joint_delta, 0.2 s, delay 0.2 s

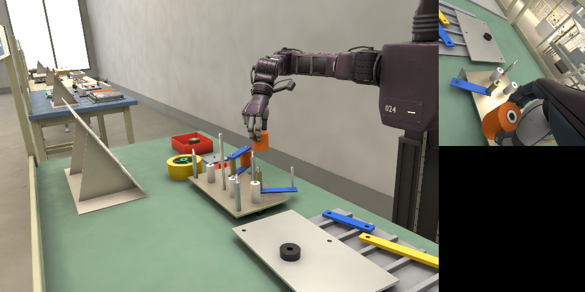R joints 100 79 -98 127 82 -56 19, 426 -225 155, -1 0 -100, 84 54 0, 36, tips 13 14 104, 21 63 106, 4 62 105, -8 35 48, -18 34 43. Torso joints 656. Base. Camera 968 615 445, -42 -86 -30, -89 46 -7

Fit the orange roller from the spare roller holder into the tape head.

R524349462548440525627485t502523495i498489498m500489497r500501499l500501499 T498 B500500500
